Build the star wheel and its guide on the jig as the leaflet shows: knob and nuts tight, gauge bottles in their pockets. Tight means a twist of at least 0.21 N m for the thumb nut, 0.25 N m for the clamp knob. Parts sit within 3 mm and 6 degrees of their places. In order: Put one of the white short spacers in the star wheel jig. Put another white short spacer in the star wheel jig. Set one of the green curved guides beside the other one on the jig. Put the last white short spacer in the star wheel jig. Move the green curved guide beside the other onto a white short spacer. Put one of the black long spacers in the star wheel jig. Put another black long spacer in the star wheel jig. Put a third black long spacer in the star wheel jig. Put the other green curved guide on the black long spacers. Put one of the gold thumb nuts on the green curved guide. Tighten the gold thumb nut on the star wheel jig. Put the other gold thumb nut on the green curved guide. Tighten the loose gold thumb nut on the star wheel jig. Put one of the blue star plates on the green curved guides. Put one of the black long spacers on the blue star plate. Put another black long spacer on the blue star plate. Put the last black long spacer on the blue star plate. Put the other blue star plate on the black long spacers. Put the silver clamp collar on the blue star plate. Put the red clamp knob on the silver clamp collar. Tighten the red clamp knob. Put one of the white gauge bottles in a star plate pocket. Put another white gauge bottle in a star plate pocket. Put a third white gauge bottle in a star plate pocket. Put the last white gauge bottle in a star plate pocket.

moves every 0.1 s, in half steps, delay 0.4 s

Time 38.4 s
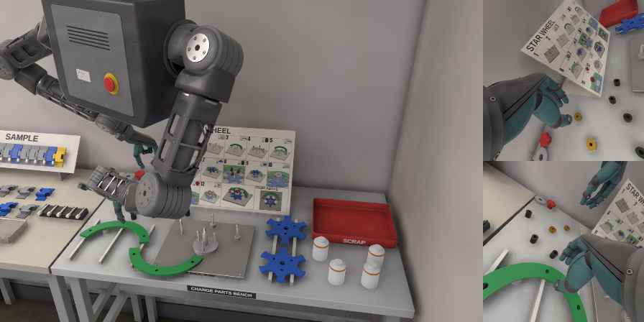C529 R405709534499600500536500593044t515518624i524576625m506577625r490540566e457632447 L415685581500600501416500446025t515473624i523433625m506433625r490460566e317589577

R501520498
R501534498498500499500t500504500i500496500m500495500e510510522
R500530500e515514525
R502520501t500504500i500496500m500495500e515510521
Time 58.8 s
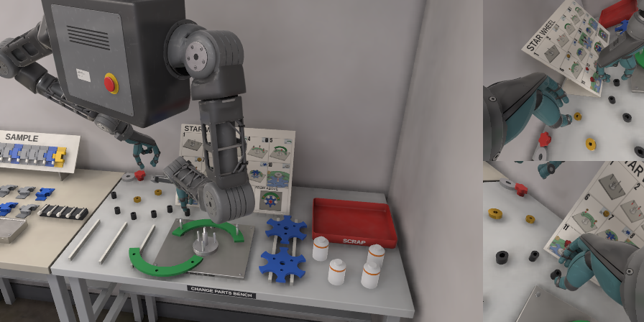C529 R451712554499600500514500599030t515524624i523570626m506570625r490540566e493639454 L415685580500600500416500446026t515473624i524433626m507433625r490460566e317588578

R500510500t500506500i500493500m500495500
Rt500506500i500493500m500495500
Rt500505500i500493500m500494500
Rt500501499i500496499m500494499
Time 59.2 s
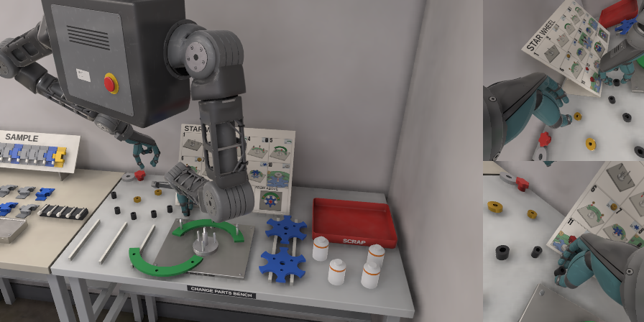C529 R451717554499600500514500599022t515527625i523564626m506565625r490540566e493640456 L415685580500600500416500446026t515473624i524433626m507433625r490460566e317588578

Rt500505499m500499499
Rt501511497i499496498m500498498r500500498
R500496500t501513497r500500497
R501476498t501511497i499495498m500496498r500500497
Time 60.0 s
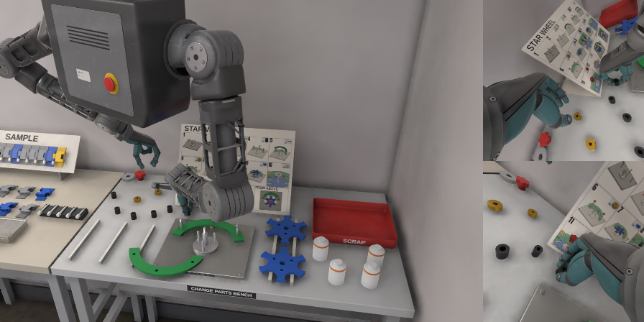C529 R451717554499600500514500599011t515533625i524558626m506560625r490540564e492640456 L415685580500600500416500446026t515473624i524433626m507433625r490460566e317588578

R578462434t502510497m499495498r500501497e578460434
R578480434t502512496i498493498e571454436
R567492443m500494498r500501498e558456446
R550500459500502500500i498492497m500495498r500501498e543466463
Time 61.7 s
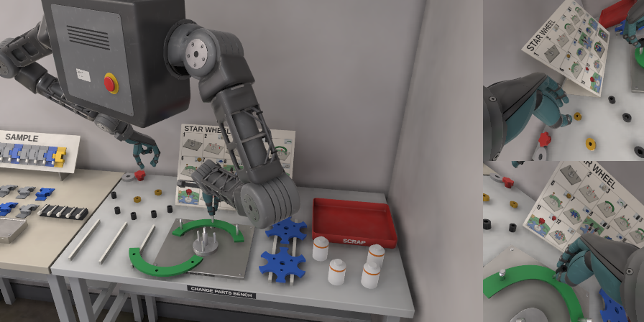C529 R475703533497600502515499599010t515534624i524558626m506559625r490542556e515625432 L415685580500600500416500446026t515473624i524433626m507433625r490460566e317588578

hold
hold
R500514500
R500528500t502509497i499494498m500497498
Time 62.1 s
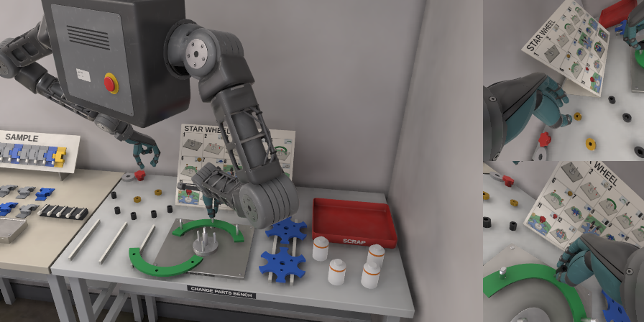C529 R475705533497600502515499599010t515534624i524557626m506559625r490542556e515626433 L415685580500600500416500446026t515473624i524433626m507433625r490460566e318588578

R500528500t501503499i500498499m500499499
R500518500t500499500i500501500m500501500
R500508500t500497500i500503500m500503500
Rt500495500i500505500m500505500
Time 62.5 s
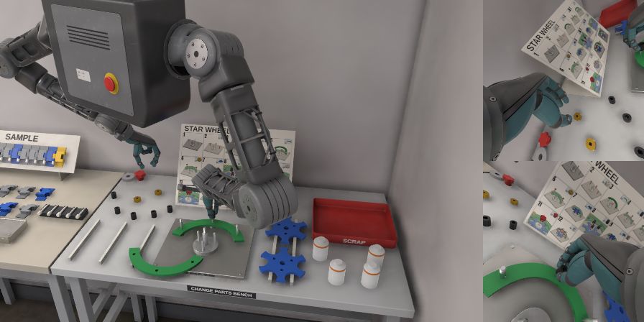C529 R475707533497600502515499599010t515534624i524557626m506559625r490542556e514626433 L415685580500600500416500446026t515473624i524433626m507433625r490460566e317588578

Rt500493500i500509500m500508501r500499504
Rt500496500i500507500m500504501r500499505
Rt500499500i500503500r500499505
R500498500t500498500i500503500m500503500r500499506 L497500503
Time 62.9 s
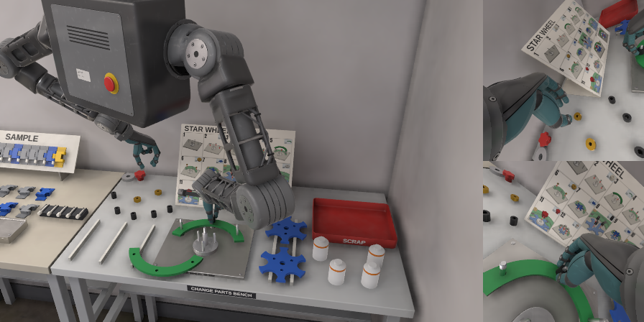C529 R475710533497600502515498599015t515531624i524560626m506562625r490542556e513627434 L415685580500600500416500446026t515473624i524433626m507433625r490460566e317588578

R495484503500498500500r500499505 L481500515
R487470509500496500500 L462502528e501452538
R461476526500490500500 L446500542499500502500
R433492543499484498500 L438500546
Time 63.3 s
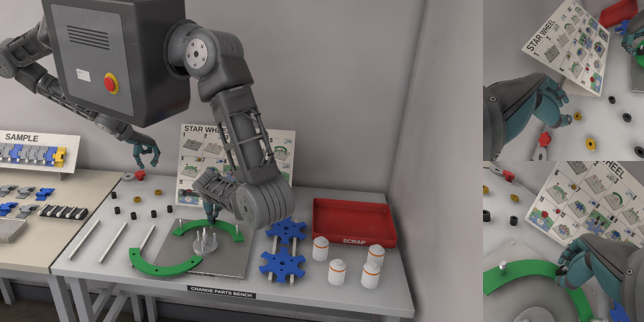C529 R475710533497600502515498599026t515526624i524567626m506567626r490541561e513627434 L415685580500600500416500446026t515473624i524433626m507433625r490460566e317588578

R409500558499478498500e463540566 L444500540
R399504564498476499500e460542578 L460500530
R401506564498476499500e456538583 L480498517
R402508563498476499500
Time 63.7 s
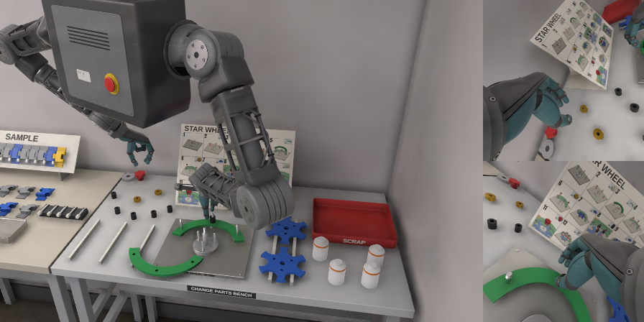C529 R469706536498600502510499600030t515524624i524569626m506570625r490540566e513628435 L406685587500600500416500446026t515473624i524433626m507433625r490460566e318579585

R412510555498478499500
R428514545500482500500
R451520531500486500500
R472524517500490500500
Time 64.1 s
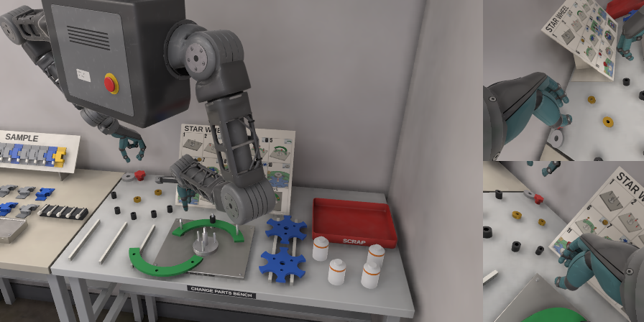C529 R449707550499600500492500600030t515524624i524570626m506570625r490540566e504637451 L399685592500600500416500446026t515473624i524433626m507433625r490460566e324567597

R489516507
hold
hold
hold
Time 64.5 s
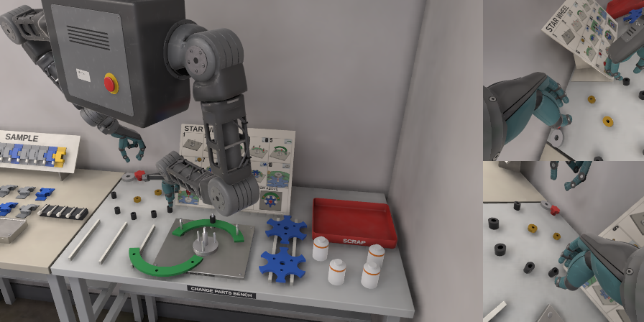C529 R435711559500600500479500598030t515524624i524570626m506570625r490540566e495641465 L399685592500600500416499446026t515473624i524433626m507433625r490460566e324566597

R499518502
R499534502500502500500t500506500i500494500m500495500
R499532502
R500522500i500494500m500495500
Rt500504500i500494500m500495500
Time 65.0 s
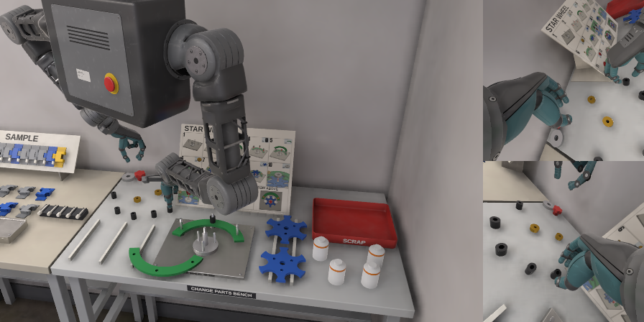C529 R434712559499600500479500598030t515524624i524570626m506570625r490540566e495641466 L399685592500600499416499446026t515473624i524433626m507433625r490460566e324566597

Rt500504500i500494500m500495500
R500500500t500504500i499493500m500495500
Rt500502500i499493500m500494500
Rt501503499i499498499m500499499
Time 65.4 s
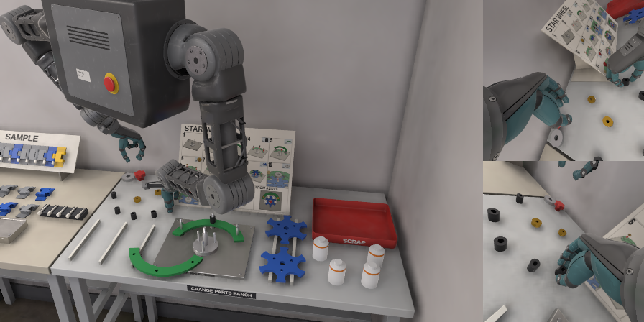C529 R434718559500600500480500598019t515530624i524563626m506565625r490540566e493641467 L399685592500600500416499446026t515473624i524433626m507433625r490460566e324566597

Rt501508498i499497498m500498498r500500499
R501498498t502513496i499496498m500497498r500500497
R500480500t501513496i499494498m500495498
R501458496i499493498m500494498r500500497
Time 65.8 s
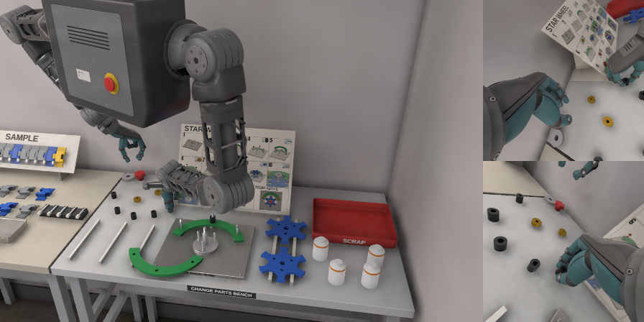C529 R434718559499600500480500598012t514531625i524557627m506559626r490540566e493641467 L399685592500600500416499446026t515473624i524433626m507433625r490460566e324566597

R507442483r500500497
R517434463
R529438438t502511497r500500497e547486441
R538448415e558476425
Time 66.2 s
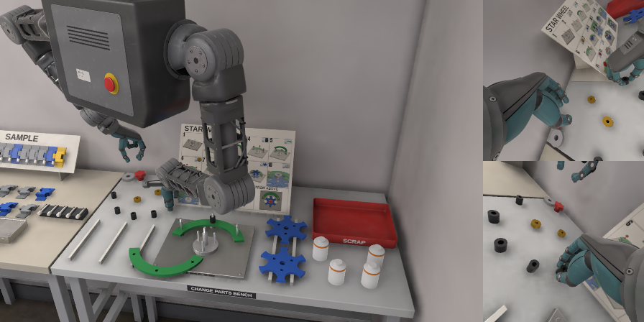C529 R434715559499600500480500598010t515534624i524558626m506560625r490540563e493641467 L399685592500600499416499446026t515473624i524433626m507433625r490460566e324566597

R544464402r500501497
R542476400
R539486411
R533492426r500501499
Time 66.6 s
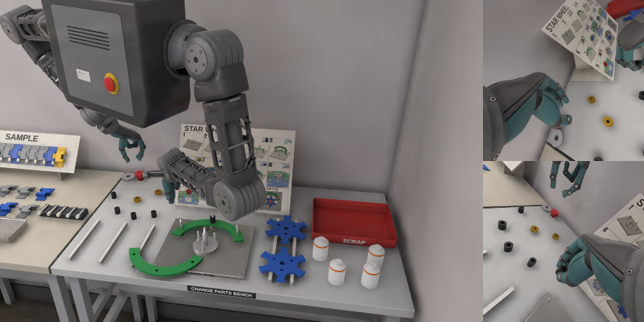C529 R439702550499600500480500598010t514534624i524557626m506560625r490540559e499639458 L399685592500600499416499446026t515473624i524433626m507433625r490460566e324566597

R524498447
R515504465
R507504483
hold
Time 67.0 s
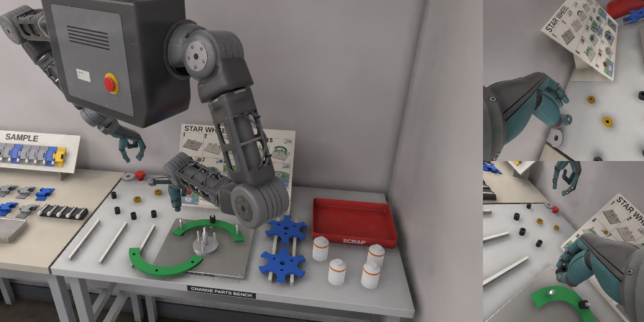C529 R447697530499600500480500598010t514534624i524557626m506560625r490541557e510631440 L399685592500600499416499446026t515473624i524433626m507433625r490460566e324566597

hold
hold
R500504500
R501508498503500503500
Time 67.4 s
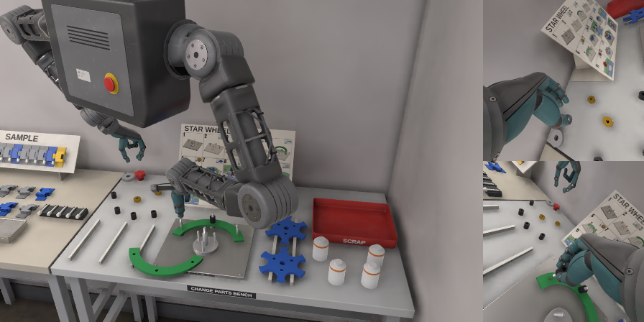C529 R450697523499600500480500598010t514534624i524557626m506560625r490542556e514626433 L399685592500600499416499446026t515473624i524433626m507433625r490460566e324566597

R501510498505500504500
R501512496
R500512500
R499512502
R500508500
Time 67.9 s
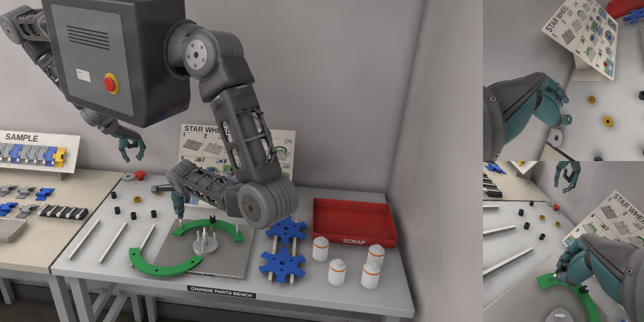C529 R450698523498600501480499598010t514534624i524557626m506560625r490542556e514626433 L399685592500600500416499446026t515473624i524433626m507433625r490460566e324566597

hold
hold
hold
R500526500
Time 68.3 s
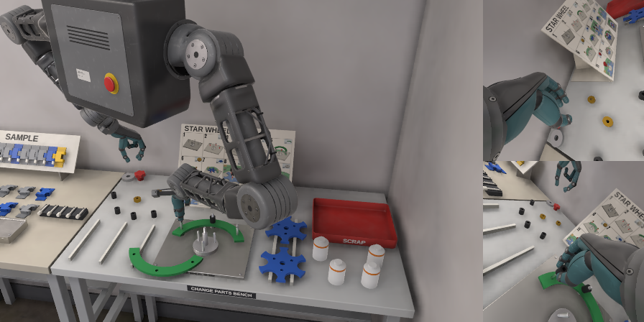C529 R450701523498600502480498598010t514534624i524557626m506560625r490542556e514626433 L399685592500600500416499446026t515473624i524433626m507433625r490460566e324566597

R500548500t502509498i499495498m500496498r500501500
R499546502t501503499i500498499m500498499
R500528500t500499500i500501500m500501500r500499500e499506510
R500514500t500497500i500503500m500503500r500499500e504502507
Rt500496500i500505500m500505500e501500502
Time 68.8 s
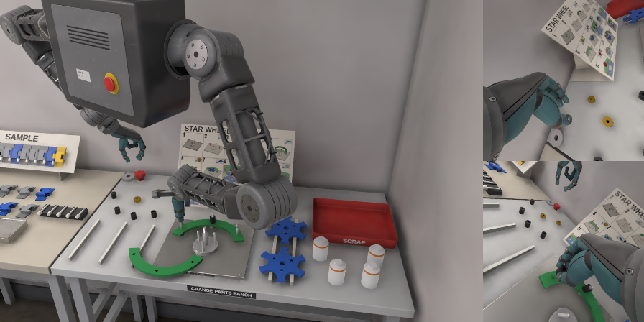C529 R450703523498600502480498598010t514534624i524557626m506560625r490542556e513627433 L399685592500600500416499446026t515473624i524433626m507433625r490460566e324566597

Rt500493500i500511500m500507500r500499504
Rt500496500i499507500m500504500r500499505
Rt501499500r500499505
R500496500t501498500i500503500m500503500r500499506
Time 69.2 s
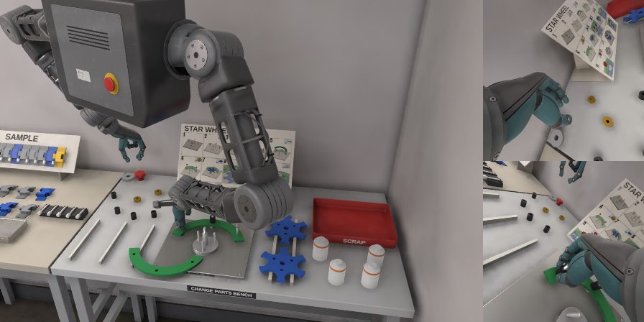C529 R450710523498600502480498598015t514531624i524559626m506562625r490542556e512628435 L399685592500600500416499446026t515473624i524433626m507433625r490460566e324566597

R500480500
R497460503m500502500
R477450520500504500500
R454454543500508500500r500500501
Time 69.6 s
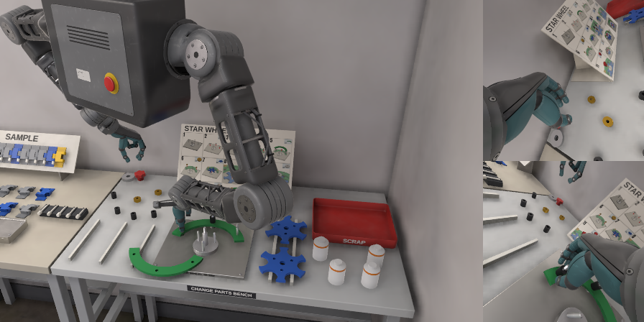C529 R450710523498600502480498598026t514526624i524567626m506567625r490541561e512628435 L399685592500600500416499446026t515473624i524433626m507433625r490460566e324566597

R430468567498510499500
R420486580498512499500e412548563
R417504584498512499500e405544574
R420518578498512499500e405532572
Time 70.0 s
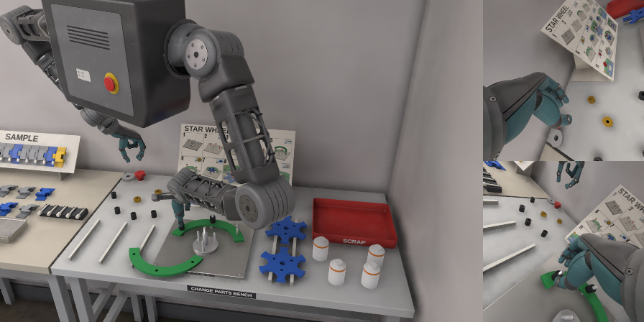C529 R448703525498600502481498598031t515524624i524570626m506570625r490540565e512628435 L400685592500600499416499446026t515473624i524433626m507433625r490460566e324566597

R433534563498510499500e418520563
R452546548500510500500
R475548526
R488540511500504500500
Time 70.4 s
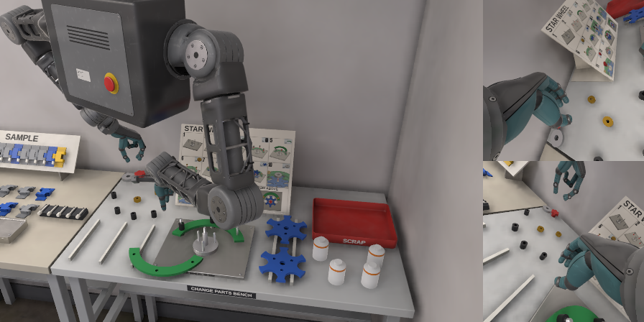C529 R432700540498600501489499599031t515524624i524570626m506570625r490540566e495637447 L399685592500600500416499446026t515473624i524433626m507433625r490460566e324566597

R498524501
hold
R502502499
hold
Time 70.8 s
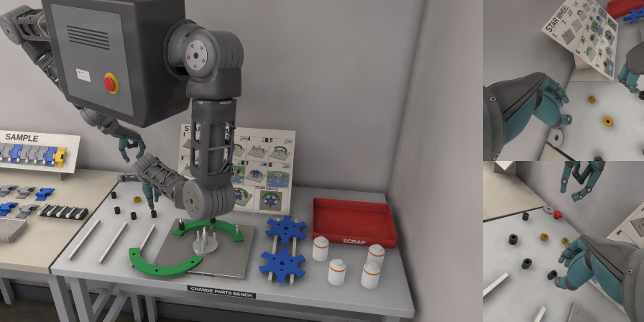C529 R422709551499600500496500600031t515524624i524570626m506570625r490540566e480640458 L399685592499600500416499446026t515473624i524433626m507433625r490460566e324566597

R500500500
hold
hold
hold
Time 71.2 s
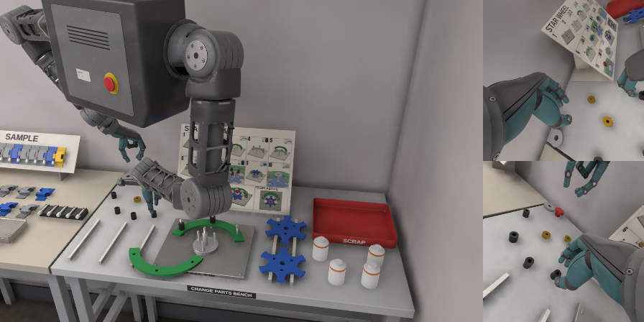C529 R421711551499600500497500600031t515524624i524570626m506570625r490540566e480640459 L399685592500600499416499446026t515473624i524433626m507433625r490460566e324566597

hold
R499518502
R499536502t500505500i500493500m500495500
R499534502
R500522500t500505500i499493500m500495500
R500512500t500505500i499493500m500494500
Ri500493500m500495500
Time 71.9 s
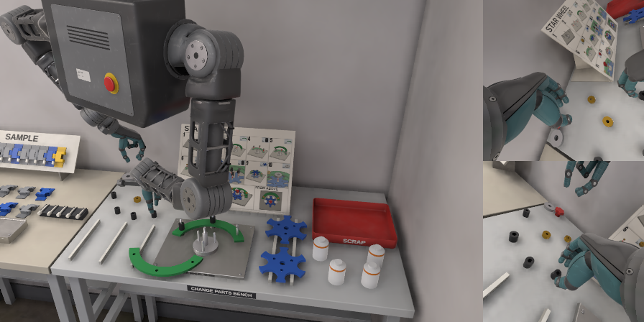C529 R421714552499600500497500600030t515524624i524570626m506570625r490540566e479640460 L399685592500600500416499446026t515473624i524433626m507433625r490460566e324566597

Rt500504500i500493499m500494500
Rt499500500i500492499m500494500
Rt500503499i500497499m500499499
Rt501508498i499497499m500498498r500500499
